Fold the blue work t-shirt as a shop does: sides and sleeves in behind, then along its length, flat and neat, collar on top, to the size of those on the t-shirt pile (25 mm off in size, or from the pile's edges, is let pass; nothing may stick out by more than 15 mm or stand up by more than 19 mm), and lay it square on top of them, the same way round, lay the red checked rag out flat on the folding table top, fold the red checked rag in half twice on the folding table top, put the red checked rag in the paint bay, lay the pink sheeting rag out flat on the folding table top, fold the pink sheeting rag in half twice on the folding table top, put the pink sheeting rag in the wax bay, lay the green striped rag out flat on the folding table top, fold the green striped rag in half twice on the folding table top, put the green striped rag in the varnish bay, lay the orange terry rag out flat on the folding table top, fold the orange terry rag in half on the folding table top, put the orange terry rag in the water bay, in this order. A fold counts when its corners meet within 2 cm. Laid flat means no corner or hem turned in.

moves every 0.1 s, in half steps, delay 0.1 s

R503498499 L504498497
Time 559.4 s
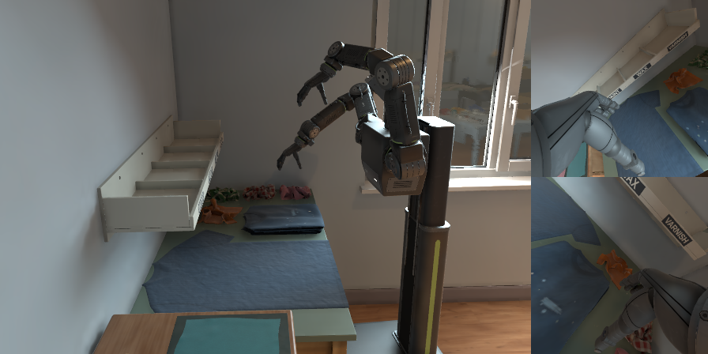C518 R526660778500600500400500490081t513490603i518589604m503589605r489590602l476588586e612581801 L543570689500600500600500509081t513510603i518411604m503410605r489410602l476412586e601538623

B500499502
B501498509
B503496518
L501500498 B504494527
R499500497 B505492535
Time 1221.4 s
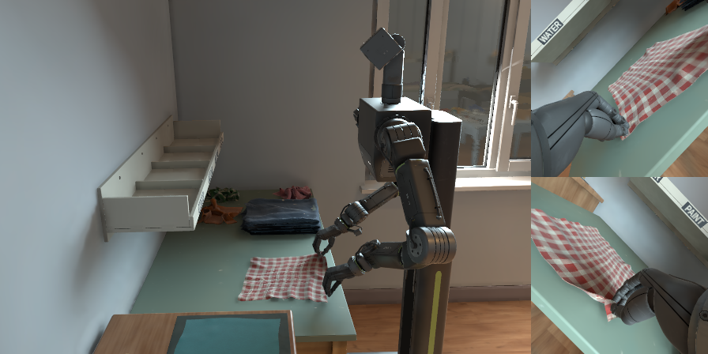C518 R549708652477597497404477486000t514536602i517549604m504548604r490545602l477546592e639641695 L548708586476597503596524486000t512464605i518458606m504459605r489458602l477456592e601635518

Lt501497499
Lt501493498i500502499m500501500
Lt502492497i500502499
Lt502494498i500501500m500501500
R499502502
Lt502493498i500502499m500501499
hold
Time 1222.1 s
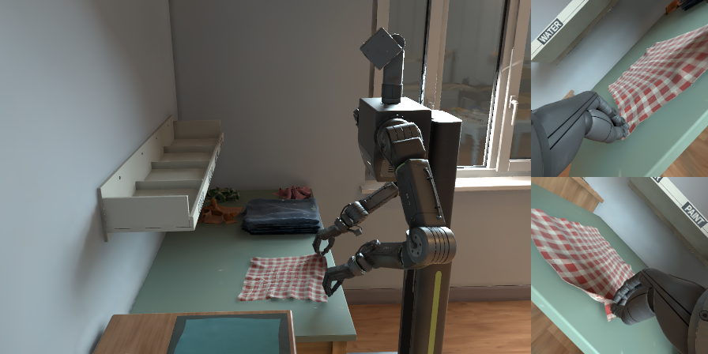C518 R549708652477597497404477486000t514536602i517549604m504548604r490545602l477546592e639641695 L548708586476597503596524486000t511464605i518459605m503459605r489458602l477456592e601635518

Lt502493498
Lt502494499i500501500
Lt502495499
Lt502497499i500499500m501500500
hold
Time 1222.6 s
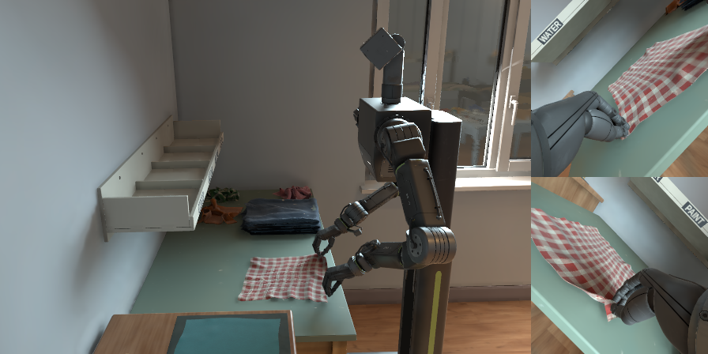C518 R549708652477597497404477486000t514536602i517549604m504548604r490545602l477546592e639641695 L548708586476597503596524486000t511464605i518459605m503459605r489458602l477456592e601635518

Lt501497499
Lt502494498i499501499
Lt502493498i499501499m499501499
Lt502492498
Lt502491497i500503499m500502499
Lt502492498i500502500
Lt502494498m500501500
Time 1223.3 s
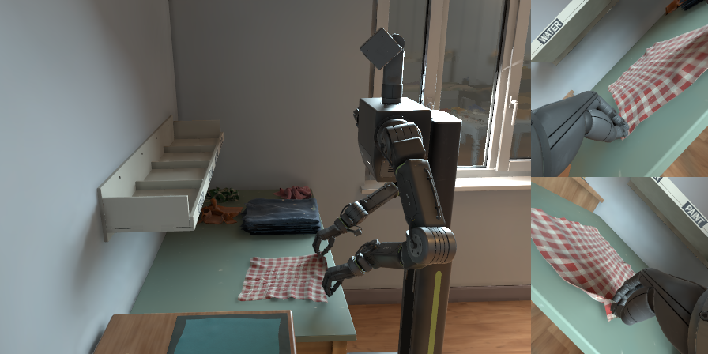C518 R549708652477597497404477486000t514536602i517549604m504548604r490545602l477546592e639641695 L548708586476597503596524486000t511464605i518459605m503458605r489458602l477456592e601635518

hold
Lt502492497i499504498m500502499
hold
Lt502491497i499505498m501503499
Lt503489496i500507498
hold
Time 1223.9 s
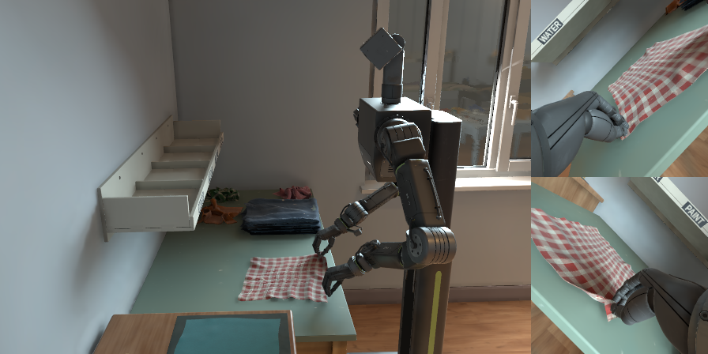C518 R549708652477597497404477486000t514536602i517549604m504548604r490545602l477546592e639641695 L548708586476597503596524486000t511463604i518457606m504458606r489458602l477456592e601635518

Lt502491497i500506498
Lt502496499i499503499m500502499
Lt501499499i499501499m500501499
Lt501498499
Lt502495498i499502499m500501499
Lt502489497i499504499m500503499
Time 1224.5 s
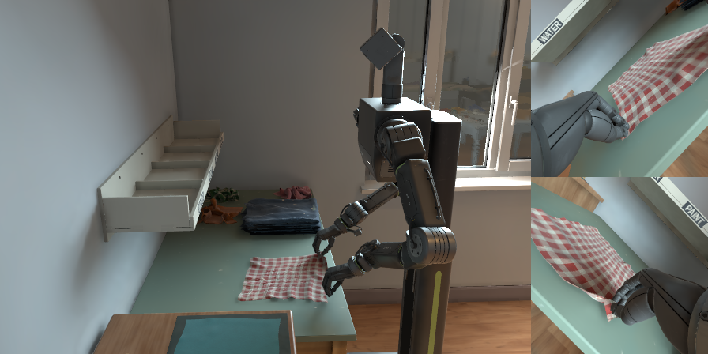C518 R549708652477597497404477486000t514536602i517549604m504548604r490545602l477546592e639641695 L548708586476597503596524486000t511465605i518459605m504458605r489458602l477456592e601635518

hold
Lt503490497m500502499
Lt502495498i500503499m500501499
Lm500502499
Lt502494498
Lt502492497i500505498
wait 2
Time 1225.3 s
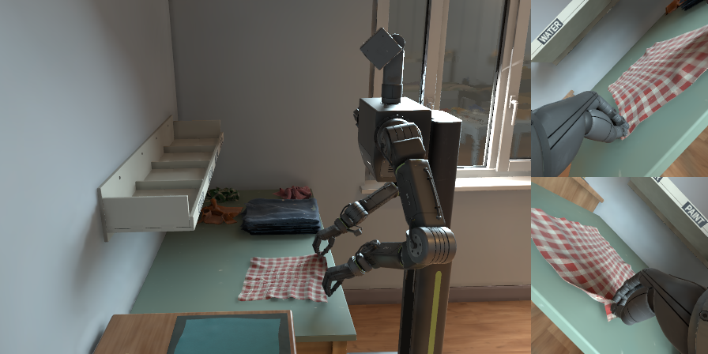C518 R549708652477597497404477486000t514536602i517549604m504548604r490545602l477546592e639641695 L548708586476597503596524486000t511463604i518458605m503458606r489458602l477456592e601635518

Lt503490497i499506498m501503499
Lt503489496m501504498
Lt502490497m500503498
Lt502497499i499503499m500502499
Lt502498499i499502499
hold
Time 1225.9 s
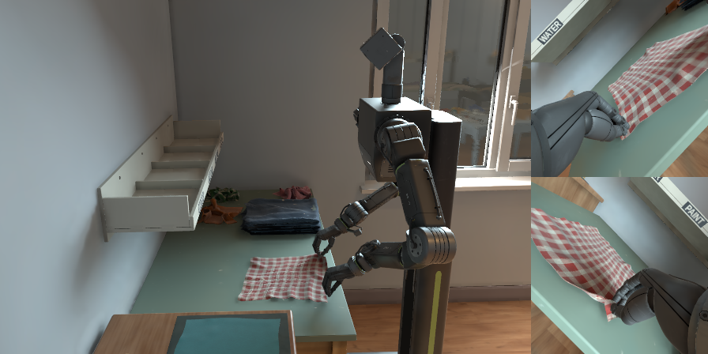C518 R549708652477597497404477486000t514536602i517549604m504548604r490545602l477546592e639641695 L548708586476597503596524486000t511463604i518458605m503458606r489458602l477456592e601635518

Lt502495499i499503499
Lt502492498i500503499m500502499
hold
Lt502496498i500502499m500501499
Lt502497499
